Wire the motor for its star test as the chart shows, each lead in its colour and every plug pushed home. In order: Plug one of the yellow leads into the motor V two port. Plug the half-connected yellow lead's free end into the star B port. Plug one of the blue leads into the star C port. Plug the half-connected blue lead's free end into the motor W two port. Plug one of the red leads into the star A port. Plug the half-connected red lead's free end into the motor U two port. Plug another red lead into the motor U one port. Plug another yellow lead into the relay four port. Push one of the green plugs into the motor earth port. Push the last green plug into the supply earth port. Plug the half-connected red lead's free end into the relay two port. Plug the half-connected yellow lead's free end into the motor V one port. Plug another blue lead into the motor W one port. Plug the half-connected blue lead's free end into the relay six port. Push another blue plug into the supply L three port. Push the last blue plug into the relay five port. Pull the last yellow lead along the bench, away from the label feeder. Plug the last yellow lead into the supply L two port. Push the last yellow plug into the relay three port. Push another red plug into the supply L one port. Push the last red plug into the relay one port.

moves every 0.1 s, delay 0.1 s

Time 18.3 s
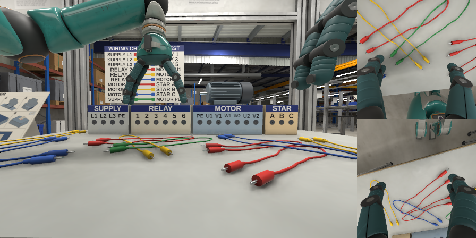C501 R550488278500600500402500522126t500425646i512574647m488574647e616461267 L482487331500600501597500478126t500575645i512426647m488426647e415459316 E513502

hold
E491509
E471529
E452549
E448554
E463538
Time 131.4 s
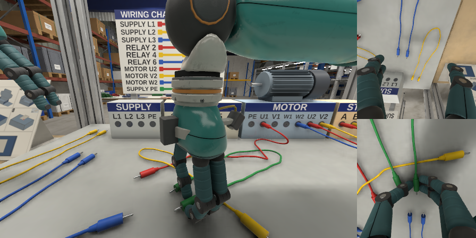C514 R503540289499600500546500411010t500485646i512513647m488512647e578482291 L420504307500598520400500500126t500575645i512426647m488426647e365458246 E500515

Rt500506497i500497498m500497498
Rt500510495i500494497m500494497
Rt500512495i500493497m500493497
hold
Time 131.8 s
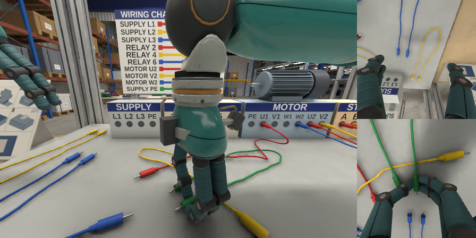C514 R503541289499600500546500411008t500487645i512512646m488512646e578482291 L420504307500598520400500500126t500575645i512426647m488426647e365458246 E500515

R501499499
R500493499
R503482503500503500500t500510496i500493497m500493497
R509473509500509500500
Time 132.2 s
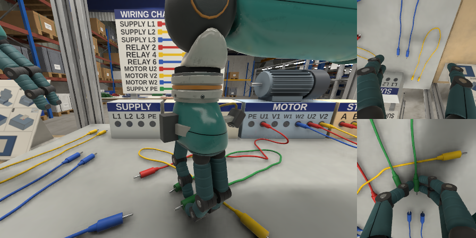C514 R503539289500600499546500411008t500487645i512512646m488512646e578481291 L420504307500598521400500500126t500575645i512426647m488426647e365458246 E500515

R517470517500518500500
R526474526500528500500
R533479532500534501500
R535485534500536501500
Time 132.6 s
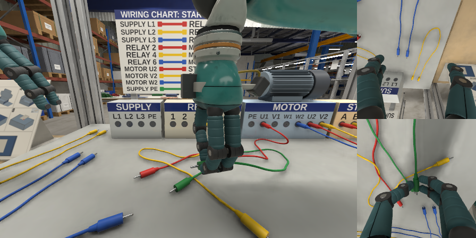C514 R512527298500600500515500401008t500487645i512512646m488512646e584475290 L420504307500598521400500500126t500575645i512426647m488426647e365458246 E500515

R535489533500536501500
R535492533501536501500
R535495533501536501500e521492489
R535496533501536501500
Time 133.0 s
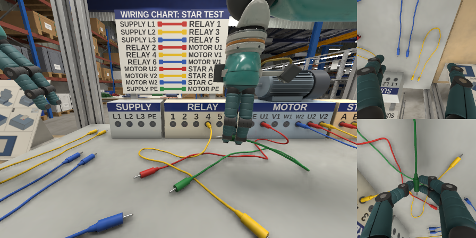C514 R527523312498600501463500407008t500487645i512512646m488512646e596472285 L420504307500598521400500500126t500575645i512426647m488426647e365458246 E500515

R535497533501535501500
R535499533501535500500
R535501533501535500500
R535503533502536500500
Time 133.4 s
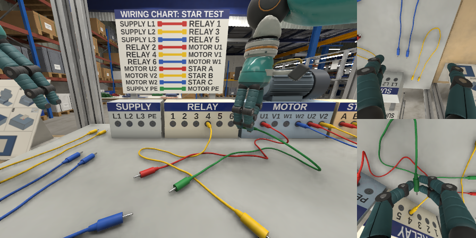C514 R542522326498600502421500439008t500487645i512512646m488512646e602469281 L420504307500598521400500500126t500575645i512426647m488426647e365458246 E500515

R535507533502536500500
R535511533502536500500
R529514527502529500500
R519516518501519500500
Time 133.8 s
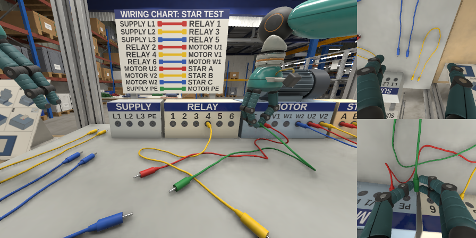C514 R557525340500600504401501487008t500487645i512512646m488512646e604471280 L420504307500598521400500500126t500575645i512426647m488426647e365458246 E500515

R509513509501510500500
R503507503
hold
hold
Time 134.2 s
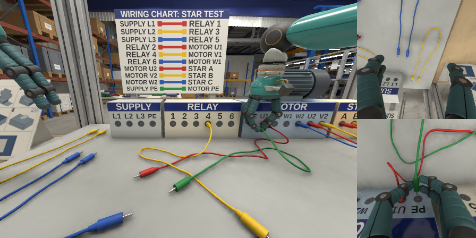C514 R561530344501600505400501501008t500487645i512512646m488512646e603473280 L420504307500598521400500500126t500575645i512426647m488426647e365458246 E500515

Rt500511495i500491496m500491496
R499499502500499500500t500513494i500489496m500490496
R498498504500498500500t500514494e496495503
R498498504m500490496
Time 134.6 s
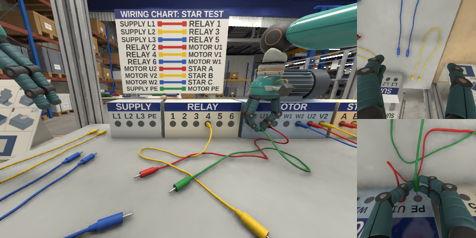C514 R560529344501600505400501500007t500487645i512512646m488511646e603473281 L420504307500598521400500500126t500575645i512426647m488426647e365458246 E500515

R499499503
R500500503
R501500504
R500500505
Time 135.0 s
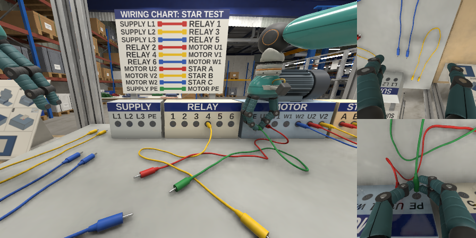C514 R560529346500600505400500499007t500487645i512512646m488511646e602472281 L420504307500598521400500500126t500575645i512426647m488426647e365458246 E500515

R500500505
R500499505
R500499506
hold
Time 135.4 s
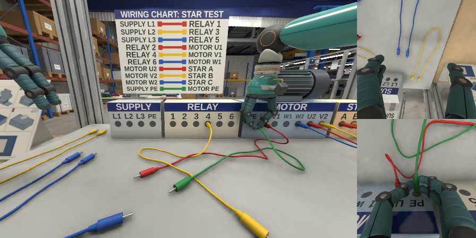C514 R560529347500600505400500499007t500487645i512512646m488511646e600472282 L420504307500598521400500500126t500575645i512426647m488426647e365458246 E500515

hold
hold
R500500500t500511495i500490496m500491497
R500500498t500505499i500496499m500496499
R500502495505498500500t500499500i500501500m500501500
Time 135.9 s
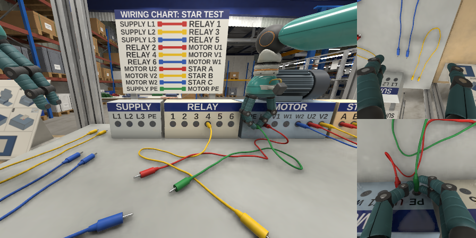C514 R560529348500600505400500499007t500487645i512512646m488511646e600472283 L420504307500598521400500500126t500575645i512426647m488426647e365458246 E500515

R500504492508497500500t500498500i500502500m500502500
R500504493506498501500i500502500m500502500
Rm500502500
R500501500501500500500
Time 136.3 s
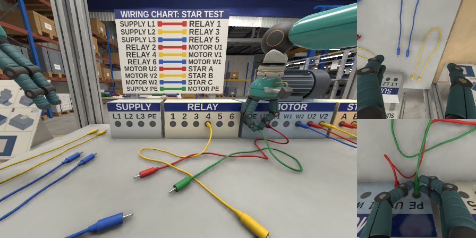C514 R560530346500599513400500496011t500485645i512513646m488513646e605473279 L420504307500598521400500500126t500575645i512426647m488426647e365458246 E500515

R500500501
hold
hold
Rt500499500i500501500
R500500500500501500500t500504500i500495500m500496500
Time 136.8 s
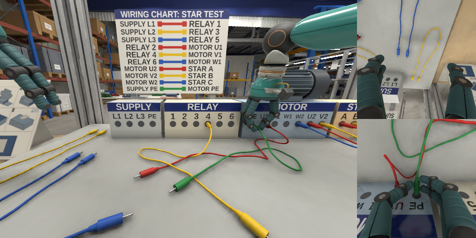C514 R560530346500599514400500496012t500485645i512514646m488514646e605473279 L420504307500598521400500500126t500575645i512426647m488426647e365458246 E500515

R500500500499502501500
R500500500499502501500
Rt500501500i500499500m500499500
R500500500499500500500t500510495i500493497m500493497
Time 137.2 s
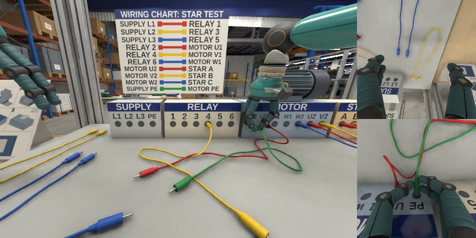C514 R560530346499599513400499498009t500486646i512512647m488513647e605473279 L420504307500598521400500500126t500575645i512426647m488426647e365458246 E500515

R501499500498499500500t500520490i500486493m500485493
R501499501498498500500t500526485i500480490m500480490
R501499503
R500499504
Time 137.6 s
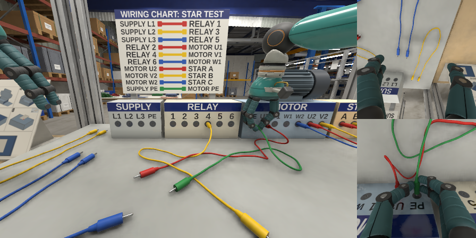C514 R560530346499599511400499497006t500489645i512511646m488512646e604473280 L420504307500598521400500500126t500575645i512426647m488426647e365458246 E500515

R500499505
R500500506
R500500507t500523487
R500499508
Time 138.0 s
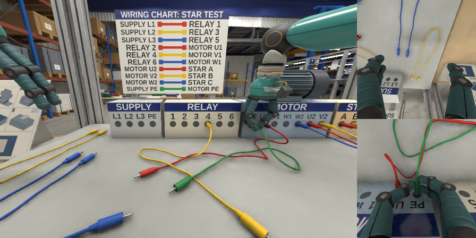C514 R560530347499600510400499496005t500489644i512511646m488512646e603473281 L420504307500598521400500500126t500575645i512426647m488426647e365458246 E500515

R500499509
R500500508
hold
hold
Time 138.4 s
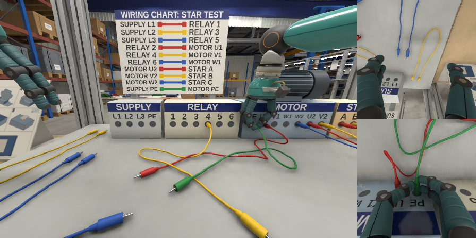C514 R560530349499600510400499496005t500489644i512511646m488512646e602473282 L420504307500598521400500500126t500575645i512426647m488426647e365458246 E500515

hold
R500500502 L514504500499489500500t500496500i500504500m500504500
R500500499501501500500m500481491 L529508499498477500500t500488500i500512500m500512500
R500500499t500516492i500487494m500486494 L541512498497468500500t500488500i500512500m500512500
R500499499500500500500t500503498i500498498m500497498 L548514497496461499500t500490500i500511500m500511500
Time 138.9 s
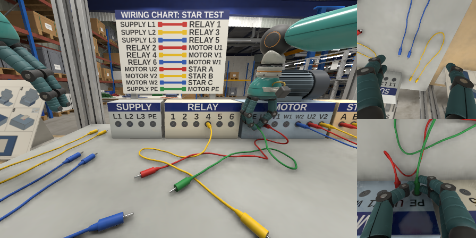C514 R561530348499599510400500497005t500489644i512511646m488512646e603473281 L426506306497598519401500483123t500571646i512431647m488431647e368461253 E500515

R499490498t500493501i500506500m500505500 L552514495496457499500t500493500i500511500m500511500e539513550
R500480495t500494501m500503500 L554514495497456498500t500494500i500511500m500511500e542503545
R505473485501500500500t500491501i500509501m500507501 L553515495497456498500t500494500i500511500m500511500e542499538
R510474473502501500500t500495501i500505501m500505501 L553517495497455497500t500494500i500511500m500511500e542498533
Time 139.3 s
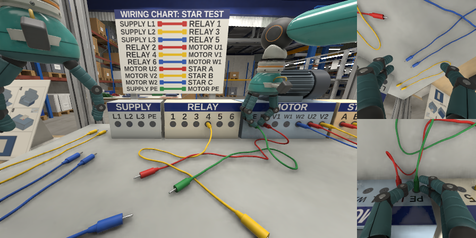C514 R560526347499599511400500497012t500485645i512514646m488515646e603471280 L447512305490599510428500430097t500559646i512445647m488445647e384466273 E500515

R513475466503501500500 L552515495499456496500t500493500i500511500m500511500e541501527
R515482461502501500500m500501500 L553517494500455496500t500492500i500511500m500511500
R516485459503501501500 L552517495500456496500t500491500i500512500m500512500
R517485458503501501500 L552517496500456496500t500491500i500512500m500512500
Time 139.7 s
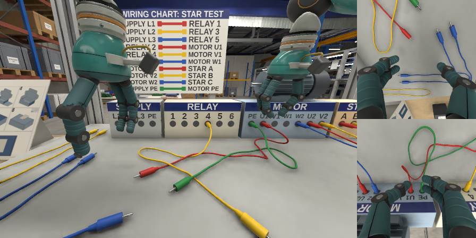C514 R566515334500599515400500498022t500480646i512519647m488519647e615465271 L470519303492600501486500401077t500551646i512458647m488458647e402467286 E500515

R517486458503501500500 L551518495501456496500t500491500i500512500m500512500
R516488459503501500500e522480460 L550520494502457496500t500492500i500512500m500512500
R513491467502501500500 L539518495502466497500t500489500i500513500m500513500
R509493476 L527515497502477498500t500488500i500506500m500506500
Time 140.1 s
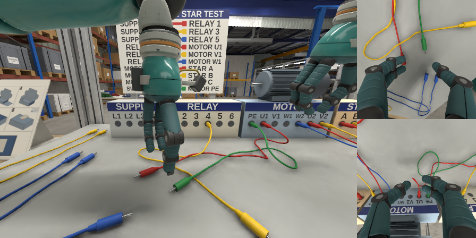C514 R573509316501598521400501500022t500480646i512519647m488519647e627458254 L492527301498600498548500412053t500541646i512471647m488471647e420473292 E500515

R504498488 L512510499501489499500t500488500i500506500m500506500
R501499496 L504503500t500487499
R500500500500500500500 Lt500497499i500505499m500505499
Lt500490497i500510497m500510497
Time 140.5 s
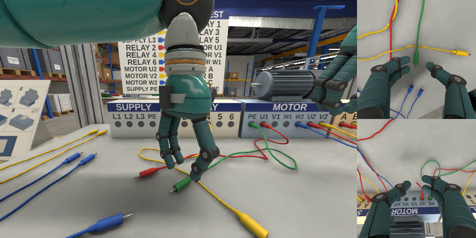C514 R575508309501598521400501500022t500480646i512519647m488519647e630455247 L499531300500600500565500424031t500527646i512480647m488480647e426477293 E500515

L499500500t500498500i500501500m500501500
L499506501t500492498i500504499m500504499
L499513501500502499500t500501501i500495501m500495501
L499518500500503499500t500499501
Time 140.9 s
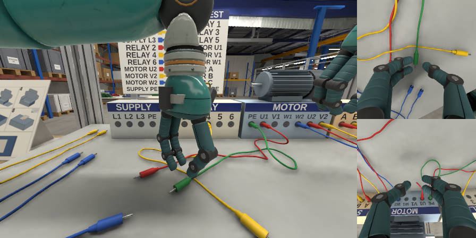C514 R575508309501598521400501500022t500480646i512519647m488519647e630455247 L499532300500600500565500424020t500521645i512485646m488485646e425477293 E500515

L499519499i500496501m500496501
L500516500
L500510500
L500505500
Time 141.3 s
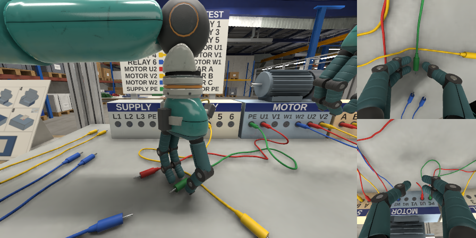C514 R575508309501598521400501500022t500480646i512519647m488519647e630455247 L499539300501600500563499422022t500520646i512481647m488481647e425482293 E500515

L500503500500501500500
hold
L500503500500500500500
hold
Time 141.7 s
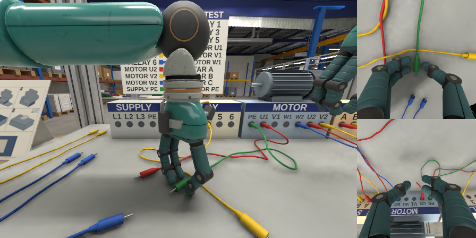C514 R575508309501598521400501500022t500480646i512519647m488519647e630455247 L499540300501600500563500422022t500520646i512481646m488481646e425482293 E500515

Lt500497500i500503500m500503500
Lt500495500i500505500m500505500
L500502500
Lt500495500i500505500m500505500
Lt500495500i500505500m500505500
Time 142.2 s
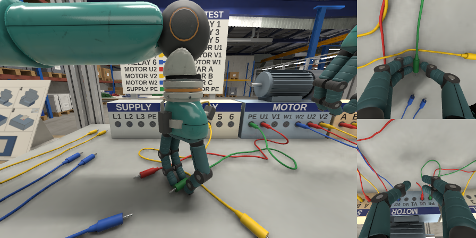C514 R575508309501598521400501500022t500480646i512519647m488519647e630455247 L499540300501600500563500422014t500516646i512485646m488485646e425482293 E500515

Lt500495500i500505500
Lt500499500i500505500m500505500
Lt500496498i500502499m500502499
Lt500492496i500505497m500505497
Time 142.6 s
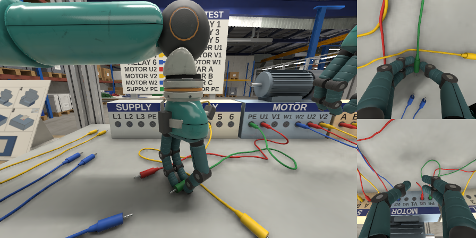C514 R575508309501598521400501500022t500480646i512519647m488519647e630455247 L499540300501600500563500422010t500515646i512488647m488488647e425482293 E500515

Lt500488495i500506497m500507497
Li500507497m500507497
hold
hold
L499496500
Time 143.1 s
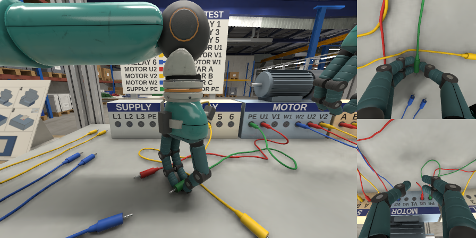C514 R575508309501598521400501500022t500480646i512519647m488519647e630455247 L499540300501600500563500422008t500513645i512488646m488488646e425482293 E500515

L499488500500501500500
L498478505500507500500
L495473510500515501500
L491474516499524501500
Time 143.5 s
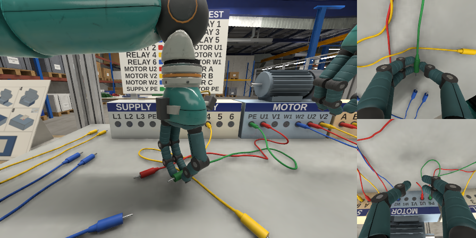C514 R575508309501598521400501500022t500480646i512519647m488519647e630455247 L498534301501600500557500418008t500513645i512488646m488488646e424479293 E500515

L488479520499531501500
L487486523499534500500e493486500
L488490522500534500500
L487492522500535501500
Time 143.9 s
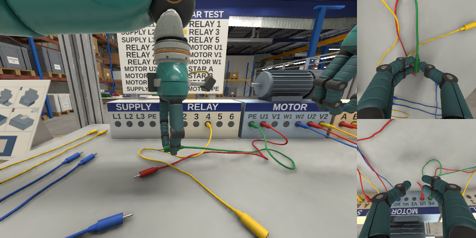C514 R575508310501598521400501500022t500480646i512519647m488519647e630455247 L493525310499600499515499401008t500513645i512488646m488488646e422472293 E500515

R500499500 L487493522500535501500
L487495522500534501500
L488497522501534501500
L488499523501535500500
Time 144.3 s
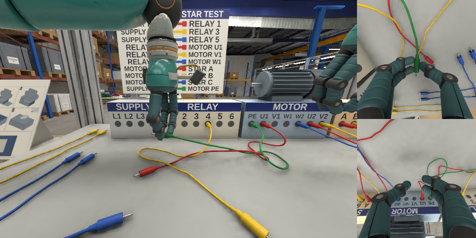C514 R575507310501598521400501500022t500480646i512519647m488519647e630455247 L487522319498600500465499406008t500513645i512488646m488488646e420470293 E500515

L487500522501535500500
L487501522501535501500
L488502522501534501500
L487503522501535500500e498498500
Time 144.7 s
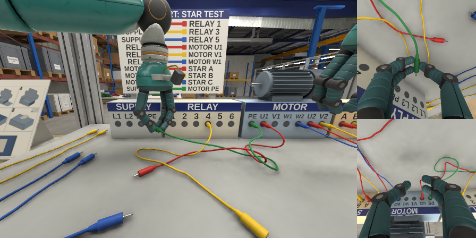C514 R575507310501598521400501500022t500480646i512519647m488519647e630455247 L482522329497600503424500435008t500513645i512488646m488488646e419470292 E500515

L487506522501535500500e497498499
L487509522501534500500
L487513520501533501500
L491516515501525500500
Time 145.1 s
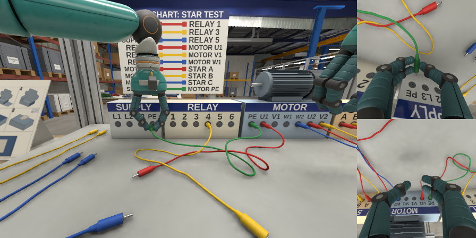C514 R575508309501598521400501500022t500480646i512519647m488519647e630455247 L477526339499600505402500480008t500513645i512488646m488488646e418470292 E500515

L495516509500516500500
L498510504
L499503501501502500500
hold
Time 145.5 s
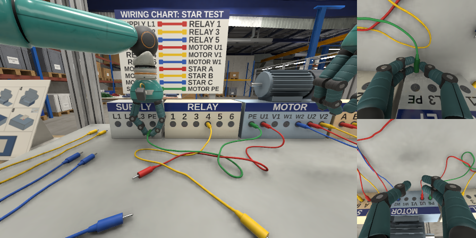C514 R575508309501598521400501500022t500480646i512519647m488519647e630455247 L475531342500600505400499500008t500513645i512488646m488488646e418473292 E500515

L500500500500500500500
hold
hold
hold
Li500508497m500508497
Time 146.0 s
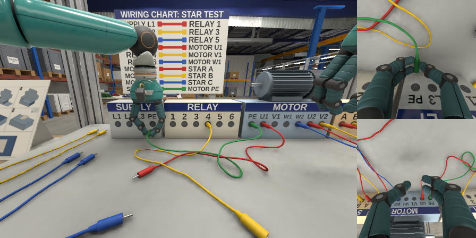C514 R575508309501598521400501500022t500480646i512519647m488519647e630455247 L475531342500600505400500500008t500513645i512488646m488488646e417473292 E500515

L500499501t500487494i500510496m500510496
L500497502i500511496
L500495503t500486494m500511496
L500495504
L500495504
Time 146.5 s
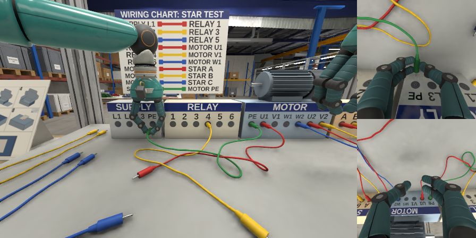C514 R575508309501598521400501500022t500480646i512519647m488519647e630455247 L474529343500600505400500500007t500513645i512489646m488489646e418472292 E500515

L501496504
L501496504
L500498504
L500499505
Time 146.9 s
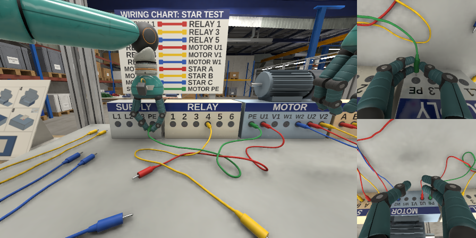C514 R575508309501598521400501500022t500480646i512519647m488519647e630455247 L475527345500600505400500500007t500513645i512489646m488489646e419472292 E500515

L500500506
L500500506
L500501505
L500500504
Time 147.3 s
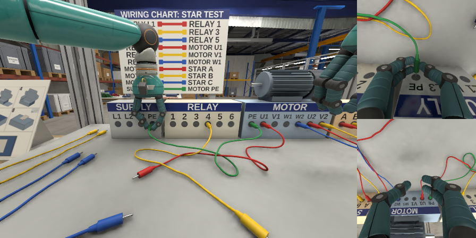C514 R575508309501598521400501500022t500480646i512519647m488519647e630455247 L475527347500600505400500500007t500513645i512489646m488489646e421471293 E500515

L500500505
L500500505
L500500505
L500500505
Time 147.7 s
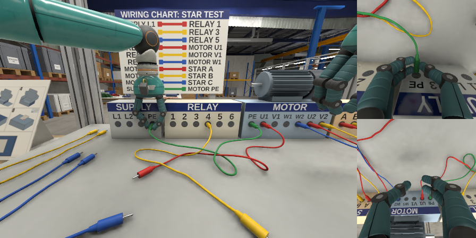C514 R575508310501598521400501500022t500480646i512519647m488519647e630455247 L475528349500600505400500500007t500513645i512488646m488489646e423472293 E500515

hold
hold
hold
L500500500t500491496i500508496m500507497
L500501499t500497499i500502499m500502499
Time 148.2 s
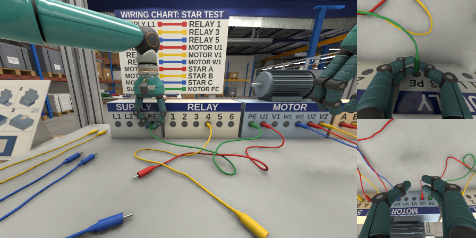C514 R575508310501598521400501500022t500480646i512519647m488519647e630455247 L475528350500600505400500500007t500513645i512488646m488489646e423472293 E500515

L500502497504502500500t500501500i500499500m500499500
L499503494508504499500t500502500i500498500m500498500
L498503494506503499500t500502500i500498500m500497500
Lm500498500
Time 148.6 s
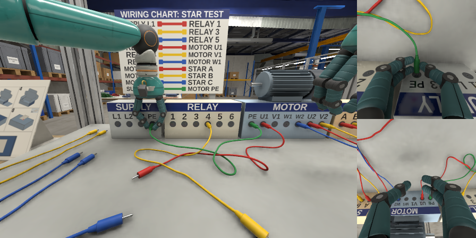C514 R575508309501598521400501500022t500480646i512519647m488519647e629455247 L475528349500599511400500503011t500515645i512487647m488488646e419472292 E500515

hold
hold
Lt500496500i500504500m500504500
L501500500501499500500t500495500i500505500m500505500
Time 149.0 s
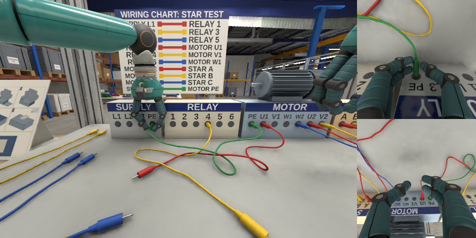C514 R575508309501598521400501500022t500480646i512519647m488519647e629455247 L474529348501599513400500504013t500516645i512486646m488485646e418472292 E500515

L501501500502498500500
L501501500502499500500t500499500i500501500m500501500
Lt500490495i500507497m500507497
L499499501497500501500t500480490i500514493m500515493
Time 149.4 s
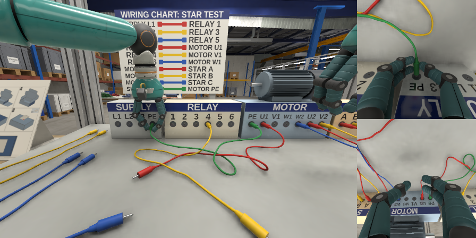C514 R575508309501598521400501500022t500480646i512519647m488519647e630455247 L475529348501599515400500503009t500514646i512488647m488487647e417472292 E500515

L499498502495501501500t500474485i500519490m500520490
L500498503496501500500t500476486
L500499505t500476487i500519491
L500499506t500476487
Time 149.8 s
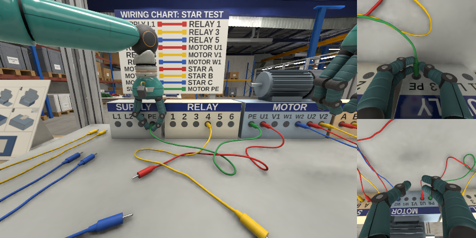C514 R575508309501598521400501500022t500480646i512519647m488519647e629455247 L474528348500599510400500503006t500511645i512489646m488488646e420472293 E500515

L500499508
L500499509
L500499510
hold
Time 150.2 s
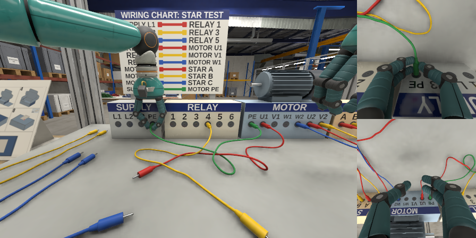C514 R575508310501598521400501500022t500480646i512519647m488519647e630455247 L474528350500600509400500504006t500511644i512489646m488488646e421472293 E500515

hold
hold
L500500502
L500500499
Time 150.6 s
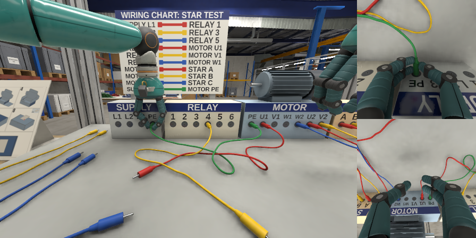C514 R575508310501598522400501500022t500480646i512519647m488519647e630455247 L475528350500600509400499504006t500511645i512490646m488488646e422472293 E500515

L500500499t500483491i500513494m500514493
Lt500497498i500502499m500503498
Lt500506501i500494501m500495500
Lt500508501i500493501m500494501
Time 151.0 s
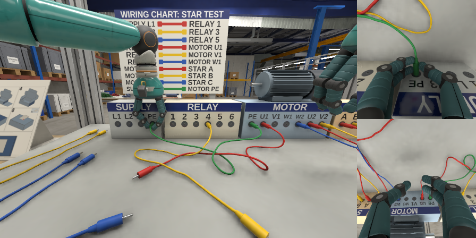C514 R575508309501598521400501500022t500480646i512519647m488519647e630455247 L474528350500599510400500503008t500512645i512489646m488487646e421472293 E500515

Lt500508501i500492501m500494501
Lt500505500i500496500m500497500
Lt500501500
L500498500t500499500
